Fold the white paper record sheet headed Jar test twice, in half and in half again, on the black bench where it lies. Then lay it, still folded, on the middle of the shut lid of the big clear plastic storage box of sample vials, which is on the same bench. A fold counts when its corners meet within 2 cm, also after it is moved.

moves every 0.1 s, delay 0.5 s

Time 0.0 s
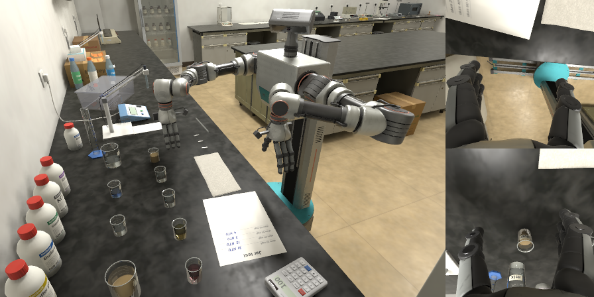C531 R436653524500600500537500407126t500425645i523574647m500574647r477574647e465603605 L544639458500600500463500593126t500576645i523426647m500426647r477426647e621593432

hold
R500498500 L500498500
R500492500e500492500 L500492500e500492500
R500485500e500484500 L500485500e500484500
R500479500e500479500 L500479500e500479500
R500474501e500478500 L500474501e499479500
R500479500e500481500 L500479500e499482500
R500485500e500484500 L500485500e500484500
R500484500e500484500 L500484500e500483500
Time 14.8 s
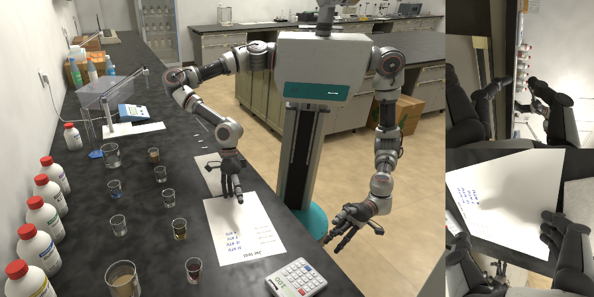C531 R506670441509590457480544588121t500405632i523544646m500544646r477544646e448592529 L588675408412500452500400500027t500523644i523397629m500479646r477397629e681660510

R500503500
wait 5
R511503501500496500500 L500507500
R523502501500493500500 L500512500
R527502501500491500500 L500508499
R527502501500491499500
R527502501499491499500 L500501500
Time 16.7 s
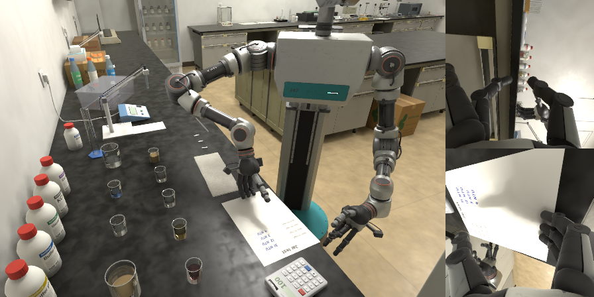C531 R526670442518590461461543581121t500404632i523543646m500543646r477543646e453595518 L588678408412500452500400500027t500523644i523397629m500479646r477397629e679661510

R496498506485500491500
R496498506485500491500
R496499507486500492500
R497500505491500495500
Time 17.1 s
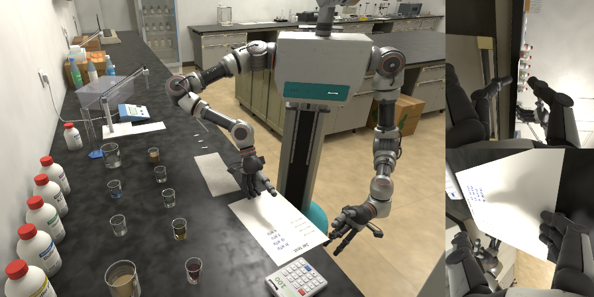C531 R529669443527582450460557572121t500404632i523543646m500543646r477543646e451598525 L588678408412500452500400500027t500523644i523397629m500479646r477397629e679661510

hold
hold
hold
hold
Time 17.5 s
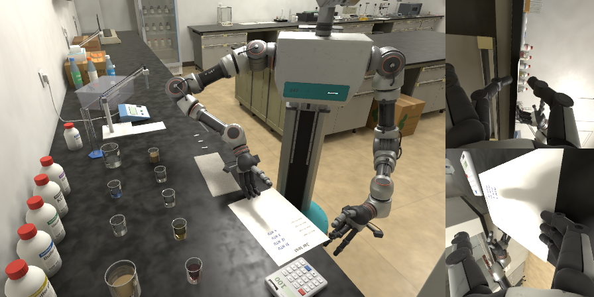C531 R528667445537563432470578556122t500404632i523543646m500543646r477543646e449606544 L588678408412500452500400500027t500523644i523397629m500479646r477397629e679661510

hold
R500502499
R500503499
hold
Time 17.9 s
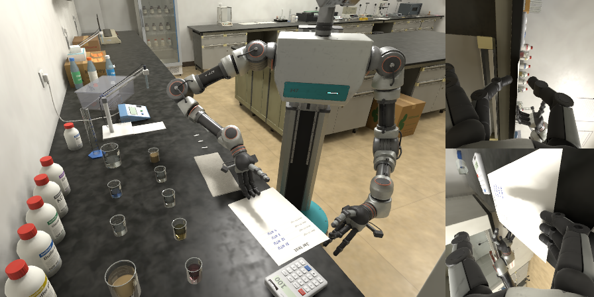C531 R528667447539559429472581552121t500404632i523543646m500543646r477543646e450607546 L588678408412500452500400500027t500523644i523397629m500479646r477397629e679661510

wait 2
L485501491
R500503499 L472501484
L473501484
L481501489
L491500495
L498500498
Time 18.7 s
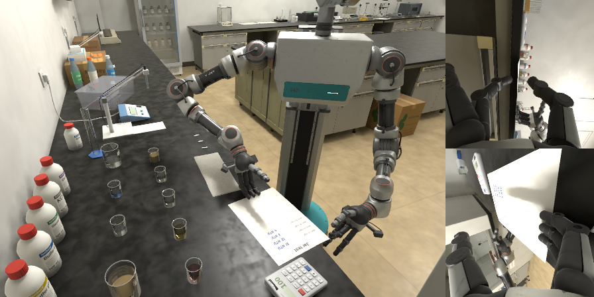C531 R528667447539559429472581552120t500404632i523542646m500542646r477542646e450607546 L588678408412500452500400500027t500523644i523397629m500479646r477397629e679661510

hold
hold
Lt500496500m500505500
hold
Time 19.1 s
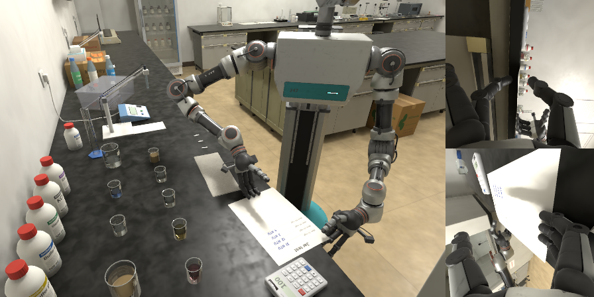C531 R528667447539559429472581552119t500404632i523541646m500541646r477541646e450607546 L577678402412500452500400500027t500523644i523397629m500479646r477397629e670661503

Lm500505500
Lt500496500m500505500
Lt500496500m500505500
Lm500505500
Lt500496500m500505500
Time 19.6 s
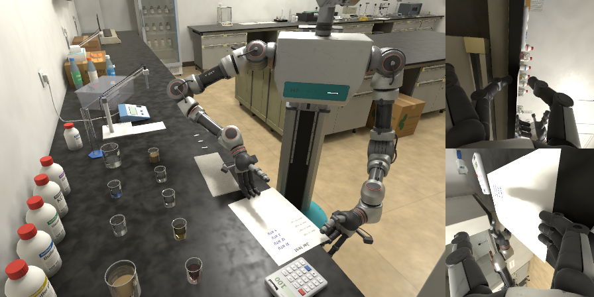C531 R528667447539559429472581552120t500404632i523541646m500541646r477541646e450607546 L577678402412500452500400500026t500523644i523397629m500480647r477397629e670660503

Lt500496500m500505500
Lm500505500
Lt500496501m500505500
Lt500496501m500505500
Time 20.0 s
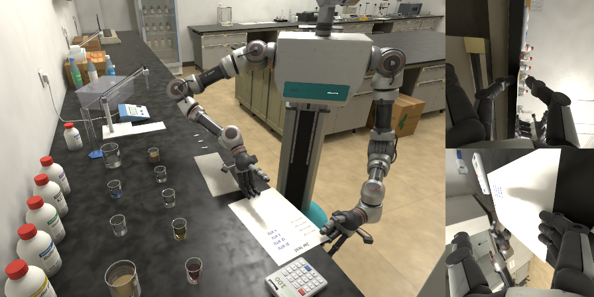C531 R528667447539559429472581552119t500404632i523541646m500541646r477541646e450607546 L577678402412500452500400500015t500518644i523397629m500486647r477397629e670660503

Lt500496500m500505500
Lt500495500m500505500
R500503499 Lt500494499m500505499
Lm500505499
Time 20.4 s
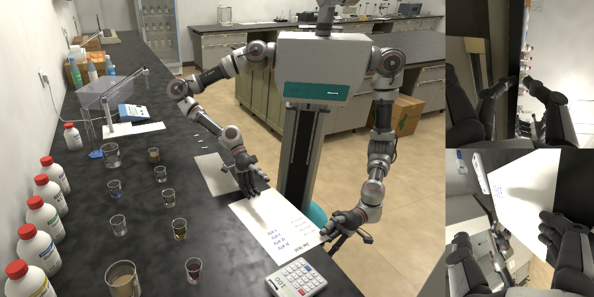C531 R528667447539559429472581552120t500404632i523541646m500541646r477541646e450607546 L577678402412500452500400500004t500514644i523397629m500492647r477397629e670660503

Lt500497499m500505498
Lt500494498i500504503m500510496r500503503
L499497500496501498500i500506505r500506505
L499488500487501492500i500506505
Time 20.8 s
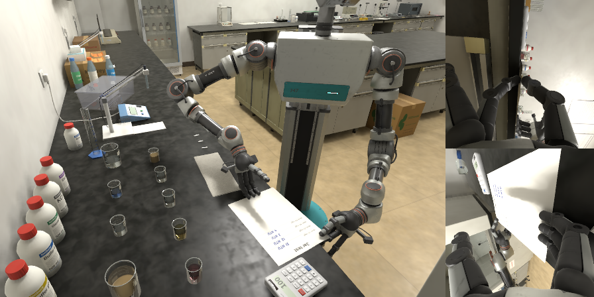C531 R528667447539559429472581552120t500404632i523541646m500541646r477541646e450607546 L577678402412500452500400500000t500512646i523397629m500495648r477397629e670660503

L499480501479500488500i500506504
L498478503475500487500i500506504r500505503
L497478504475500486500i500505504r500505504
L496478505475500486500r500505503
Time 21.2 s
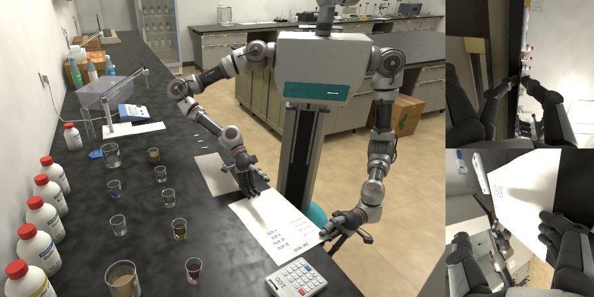C531 R528667447539559429472581552119t500404632i523541646m500541646r477541646e450607546 L577678402412500452499400501000t500511646i523399631m500495648r477398630e670660503

L496478506475500487500r500503502
L495479507475500487500
L495480508476500487500
L494481509476500487500
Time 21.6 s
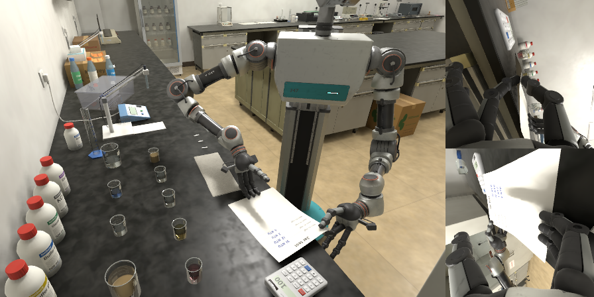C531 R528667447539559429472581552119t500404632i523541646m500541646r477541646e450607546 L576670403412500453482407533000t500511646i523407636m500495648r477405635e673660503

L494482510475500487500
L494484511475500486500
L493487511476500486500
L492490513476500487500
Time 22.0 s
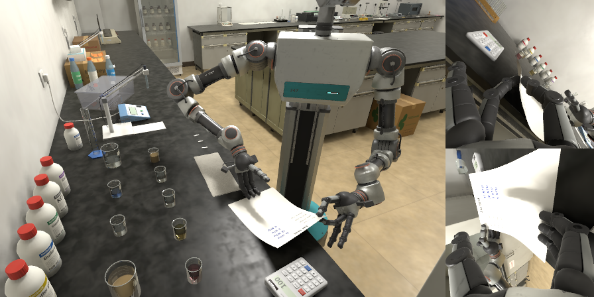C531 R528667447539559429472581552119t500404632i523541646m500541646r477541646e450607546 L574659407412500453463436568000t500511646i523408638m500495648r477409638e675660504

L492492514475500487500
L491494515475500487500
L490496515476501487500
L490500516476501486500
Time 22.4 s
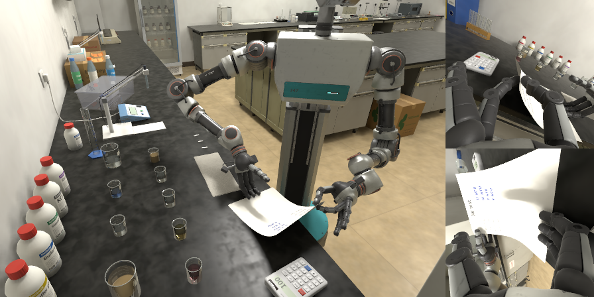C531 R528667447539559429472581552119t500404632i523541646m500541646r477541646e450607546 L572652411412501452454470584000t500511646i523409638m500495648r477409638e676661506

L491502516475500486500
L490503517475500487500
L490504517476500487500
L490506517476500487500
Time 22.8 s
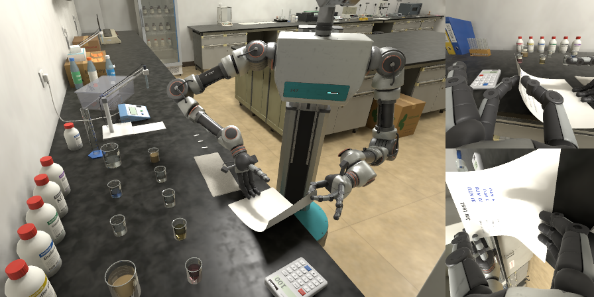C531 R528667447539559429472581552119t500404632i523541646m500541646r477541646e450607546 L568649417412500452453513587000t500511646i523409638m500495648r477409638e676661508

L489508518476500487500
L488510519476500486500
L488510519475500486500
L488511520475501487500
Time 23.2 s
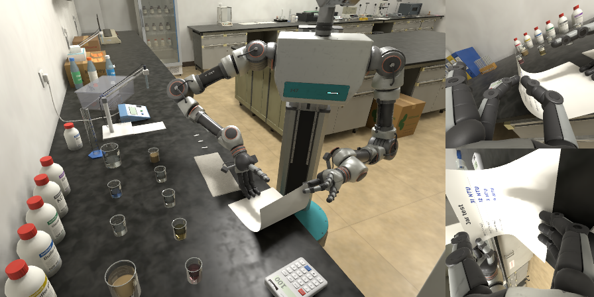C531 R528667447539559429472581552119t500404632i523541646m500541646r477541646e450607546 L564649425412500452460554574000t500511646i523409638m500495649r477409638e676661511

L488513521476501487500
L487516524476500487500
L485518526477500487500
L484520527480500488500
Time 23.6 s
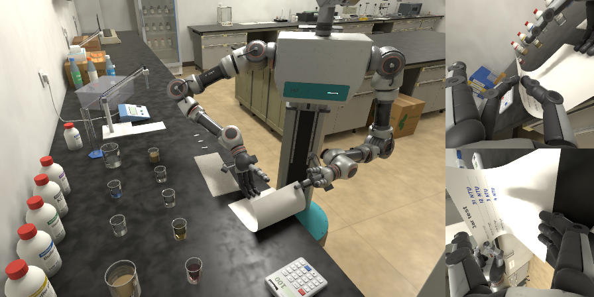C531 R528667447539559429472581552119t500404632i523541646m500541646r477541646e450607546 L560653434412500452475585547000t500511646i523409638m500495649r477409638e675662516

L484521527484500491500
L485522526487500493500
L488519522490500494500
L493510511
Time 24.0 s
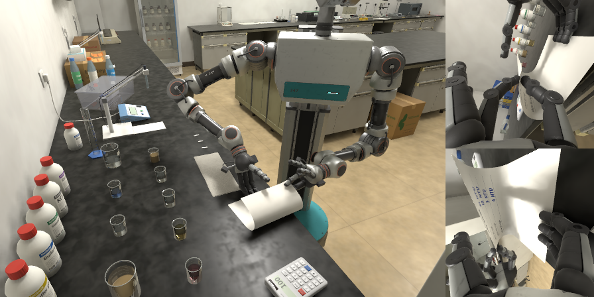C531 R528667447539559429472581552119t500404632i523541646m500541646r477541646e450607546 L554659444412500453494599511000t500511646i523409638m500494649r477409638e672663523

L498503502
hold
hold
hold
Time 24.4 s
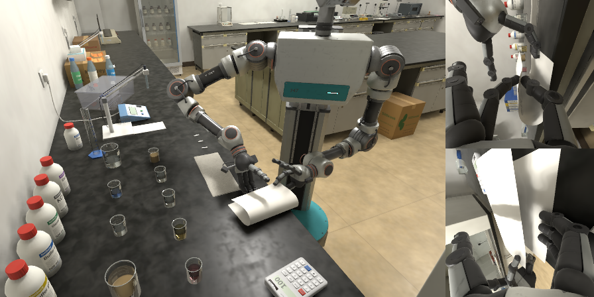C531 R528667447539559429472581552119t500404632i523541646m500541646r477541646e450607546 L548668456412500453507599487000t500511646i523409638m500494649r477409638e665663535

hold
Rt500504503
Rt500527512
Rt500527512
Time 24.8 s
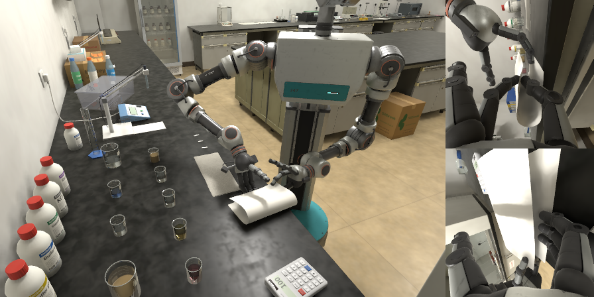C531 R528667447539559429472581552119t500404632i523541646m500541646r477541646e450607546 L547669458412500453508598485000t500511646i523409638m500494649r477409638e663663538

Rt500525509
hold
hold
hold
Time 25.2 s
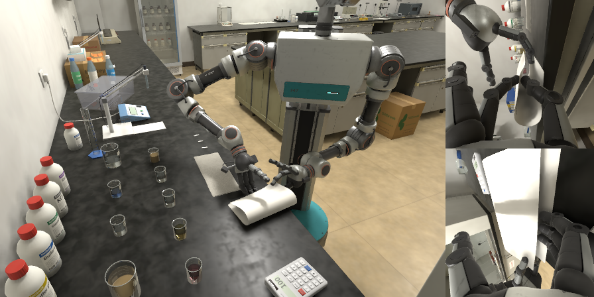C531 R528667447539559429472581552118t500406633i523541646m500541646r477541646e450607546 L547669458412500453508598485000t500511646i523409638m500494649r477409638e663663538

hold
hold
hold
R502502495506500503500
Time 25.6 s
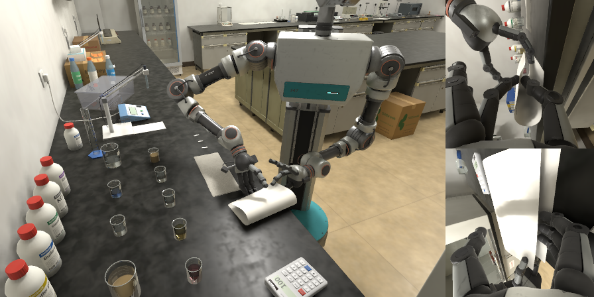C531 R528667447539559429472581552091t500432644i523541646m500541646r477541646e450607546 L547669458412500453508598485000t500511646i523409638m500494649r477409638e663663538

R504503491512501507500
R504504490515501509500
R504505493516500509500
R504505494516500509500 L500500500504500503500
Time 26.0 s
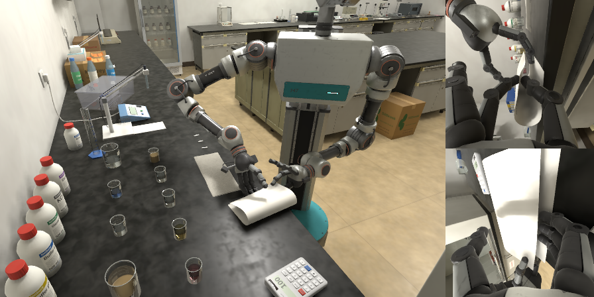C531 R528667447539559429472581552089t500434645i523541646m500541646r477541646e450607546 L547669458412500453508598485000t500511646i523409638m500494649r477409638e663663538

R503506494516500509500 L500501500509500505500
R503507494517500509500 L500501499511500506500
R503508494517500509500 L500501499511500506500
R503509494516500509500 L500501499511500506500
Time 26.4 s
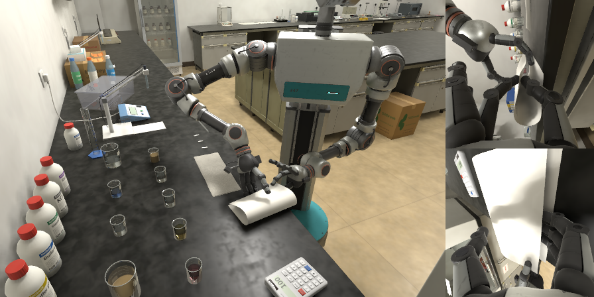C531 R529668444532574440465567565090t500434645i523542646m500542646r477542646e450602535 L547669458412500452508599485000t500511646i523409638m500494649r477409638e663663538

R503509495516500509500 L499501500511500505500
R502510495516500509500 L499501500510500505500
R502510495516500509500t500499500 L500500500510500506500
R502511496515501509500 L500500499511500506500
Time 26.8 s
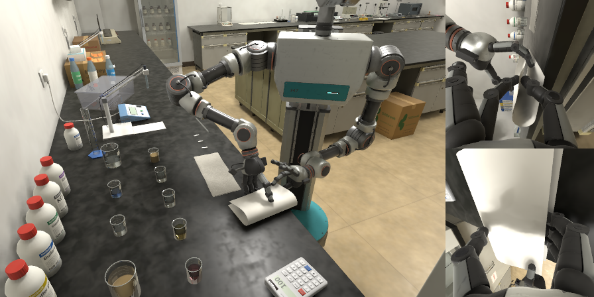C531 R530670442521589461457545579090t500434645i523541646m500541646r477541646e453595518 L547670458412500452501600498000t500511646i523409638m500494649r477409638e663663538

R501510497514501508500 L500501499510500505500
R500508499509500505500 L499501500506500503500
hold
hold
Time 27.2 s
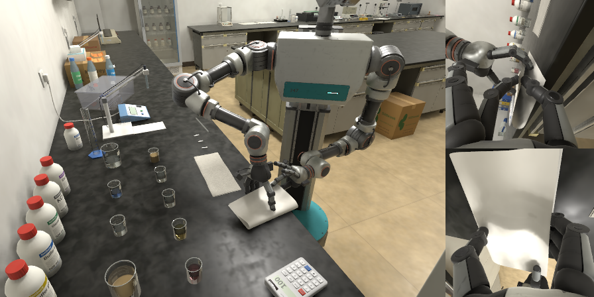C531 R531672440509598484453518586090t500434645i523541646m500541646r477541646e461590502 L547670458412500452492599514000t500511646i523409638m500494649r477409638e663663538

Rt500497500 L500500500
Rt500502500
R498500504t500518500
R495495509t500516500i500499500m500498500r500498500
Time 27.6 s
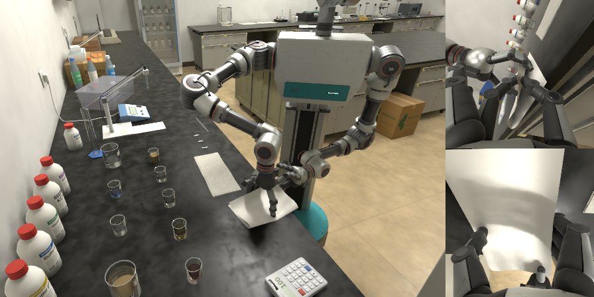C531 R532674439499600501453498588092t500433645i523543646m500543646r477543646e470588491 L547670457412500452486596526000t500511646i523409638m500494649r477409638e663663538

R491487515t500527500i500489499m500489499r500489499
R489481520t500537496i500479498m500479498r500479498
R490479519t500540493i500477497m500477497r500477497
R492478514t500497500i500505501m500505501r500505501
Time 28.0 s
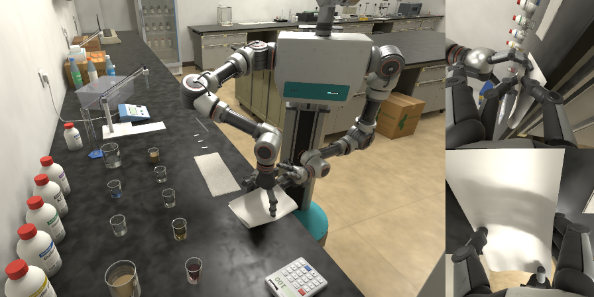C531 R531674440499600501453499588091t500435645i523544646m500544646r477544646e470587491 L547670458412500452486596526000t500511646i523409638m500494649r477409638e663663538

R495477508t500483502i500518502m500518502r500518502e492485507
R498476502e496483502
R500484500m500511500
R501494500
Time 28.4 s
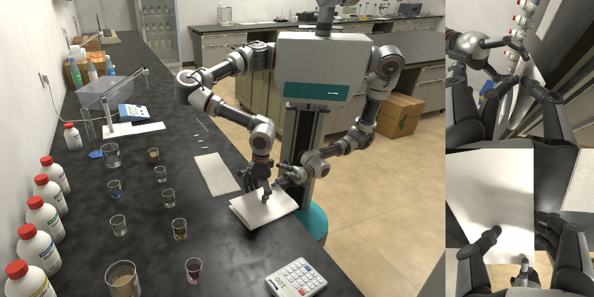C531 R528668447499600500453499588048t500465645i523530645m500530645r477531645e465585496 L547670458412500452486596526000t500511646i523409638m500494649r477409638e663663538

R500499500
hold
hold
R505501491500514500500
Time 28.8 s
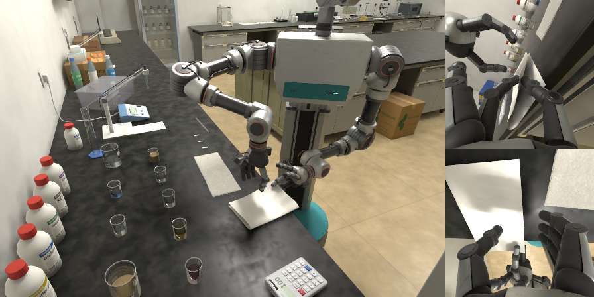C531 R526658449499600500453500588067t500458645i523542647m500542647r477542647e461578500 L547670458412500452486596526000t500511646i523409638m500494649r477409638e663663538

R510502482500528500500
R511502479500532500500
R511502480500533500500
R511502480499533500500
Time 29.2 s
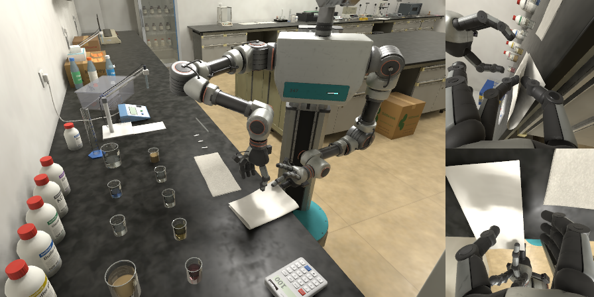C531 R526657449499600501453499588072t500455645i523544647m500545647r477544647e461577500 L547670458412500452486596526000t500511646i523409638m500494649r477409638e663663538

R511502480499532500500
R511502480499532500500e514504487
R511503480499533500500e515504487
R511505480499533500500e516506487
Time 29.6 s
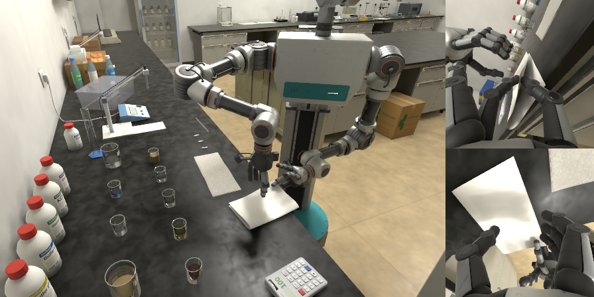C531 R530658442500600501491499600072t500455645i523544647m500545647r477544647e464579495 L547670457412500452486596526000t500511646i523409638m500494649r477409638e663663539

R510508481500531500500e516508488
R507519487500522500500e513513492
R504529493499512500500e510518496
R501528497499505500500e506516499
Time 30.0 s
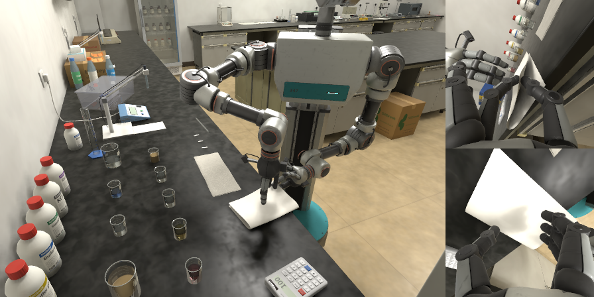C531 R535659433500600500540500592072t500455645i523544647m500545647r477544647e471582489 L547670458412500452486596526000t500511646i523409638m500494649r477409638e663663539

R501521500e504511500
R500511500
R500504501 L500500500
hold
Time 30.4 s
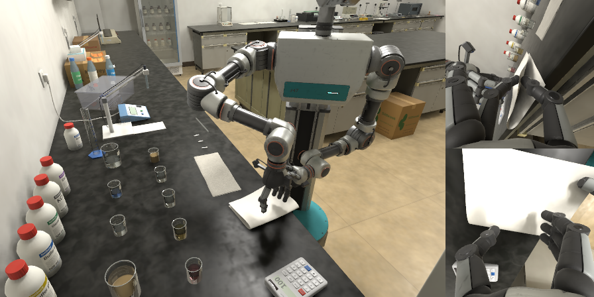C531 R538666426500600501572500569072t500455645i523544647m500545647r477544647e478586484 L547670457412500452486596526000t500511646i523409638m500494649r477409638e663662539

hold
hold
Lt500498498i500497498m500505497r500497498
Lt500504499i500492494m500495498r500492495
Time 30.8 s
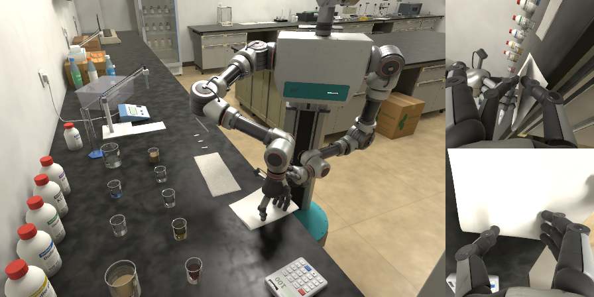C531 R539673426500600500574500567072t500455645i523544647m500545647r477544647e480591484 L547670458412500452486596526000t500511646i523409638m500494649r477409638e663663538

Lt500508499i500491492m500489498r500490493
Lt500509500i500492493m500488499r500491493
Lt500506500
Lm500496500r500498498
hold
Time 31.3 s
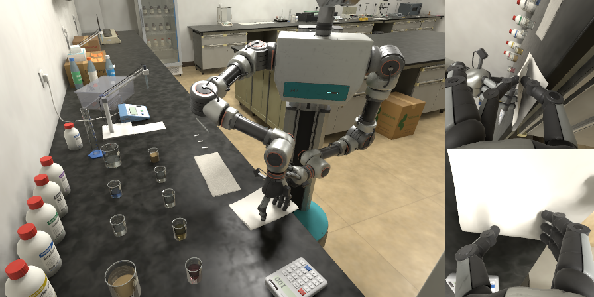C531 R539673426500600500574500567072t500455645i523544647m500545647r477544647e480591484 L547670458412500452486596526000t500511645i523406636m500494648r477406636e663663538

L501500500
R500504500 L505500503
R500509500 L511500506
R500508500 L518500510
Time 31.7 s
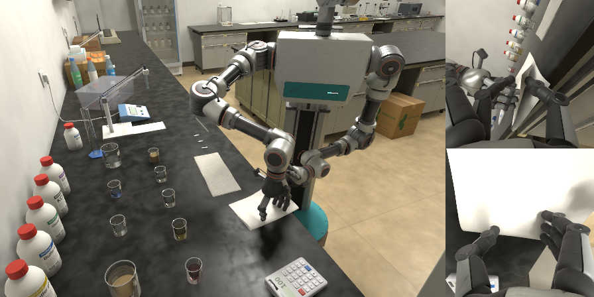C531 R539673426500600500574500567072t500455645i523544647m500545647r477544647e479591484 L547670458412500452486596526018t500518645i523398630m500483647r477398630e663663538

R500507500 L523501513
R500506500t500499499 L526501514
R500505500500499501500 L526500513502500502500
R502505499500492501500 L516500508513500508500
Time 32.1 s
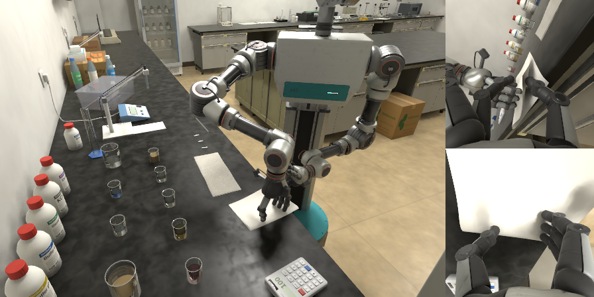C531 R539674426500600500574500567072t500455645i523545647m500545647r477545647e480592484 L548670458412500452486596526018t500519645i523398629m500483647r477398629e664662539

R504505499499485501500 L505500502524500513500
R504505500499482500500t500499500 L500500500528500516500
R504505500500481501500 L499500500529500516500
R505505500500481501500 L499500499529500516500
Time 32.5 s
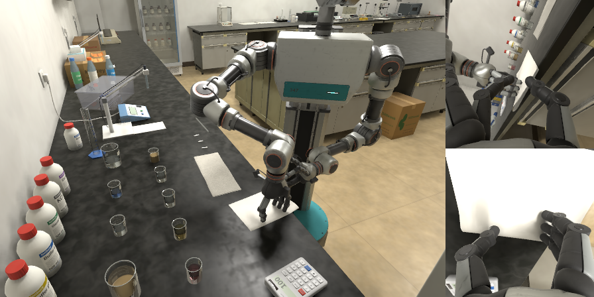C531 R539674426500600500574499568073t500454645i523545647m500545646r477545647e480592484 L559670464412500452486596526019t500519645i523398629m500483647r477397629e674661544

R505505500499480501500 L500501499529500516500
R504504500499480501500r500501500 L500500500529500516500
R504505500499481501500 L500500500529500516500
R504505500499481500500 L500500499529500516500
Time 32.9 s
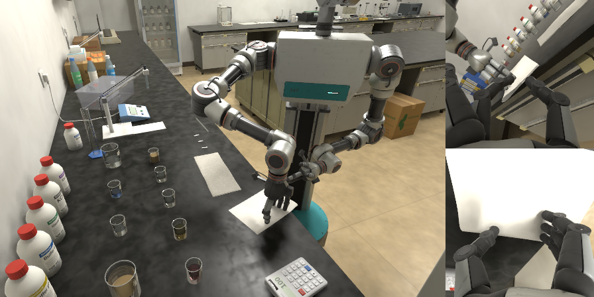C531 R540674425501600500557499582073t500454645i523545646m500545646r477544647e481592483 L562670466412500452469576557019t500519645i523398629m500483647r477397629e678660546

R504505500499481500500e504496496 L500500499529500516500
R504505499499481501500e504495496 L499501500529500516500
R504505499499480500500t500499501m500500501 L499501500529500516500
R504505499499480500500 L499500499529500516500
